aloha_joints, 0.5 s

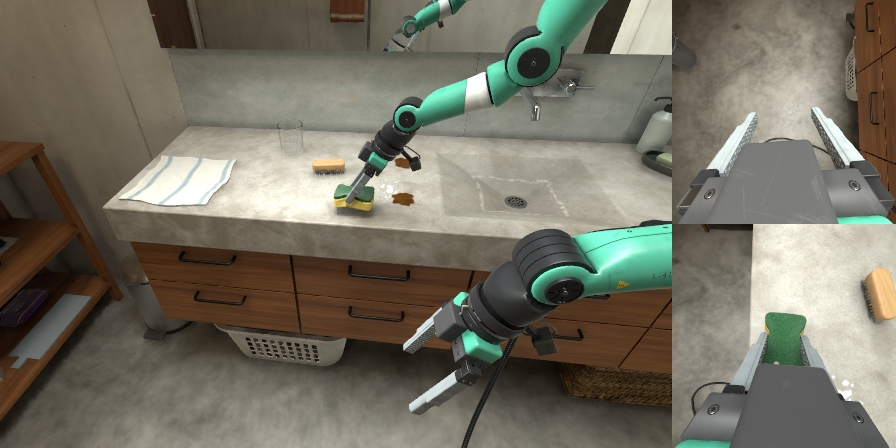R joints 15 16 50 5 -35 -8, 428 -304 955, 50 -9 -86, -17 -99 0, 46. L joints 0 -9 90 0 -52 0, 330 200 984, 48 0 -88, 0 -100 0, 80. Torso joints 577. Base. Camera 414 494 1482, 6 -78 -62, -100 -5 -2
[0.000, -0.155, 1.564, 0.000, -0.910, 0.000, 1.00, 0.264, 0.283, 0.865, 0.079, -0.618, -0.147, 0.57, 0.577, 0.000, 0.000, 0.000]

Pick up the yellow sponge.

[0.000, -0.155, 1.564, 0.000, -0.910, 0.000, 1.00, 0.381, 0.074, 1.158, 0.118, -0.706, -0.224, 0.61, 0.577, 0.000, 0.000, 0.000]
